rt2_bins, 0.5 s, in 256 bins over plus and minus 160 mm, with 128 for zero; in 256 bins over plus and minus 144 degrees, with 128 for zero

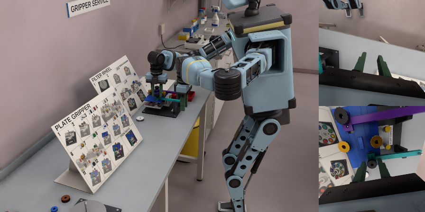R 507 5 112, 0 1 -100, -99 17 1, 33. L 352 272 173, 0 0 -100, 25 97 0, 33. Base. Camera 336 1596 828, 9 -89 -44, -100 -9 -1

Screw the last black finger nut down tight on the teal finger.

0 128 128 128 128 128 155 178 128 128 128 128 128 128 179 128 128 128
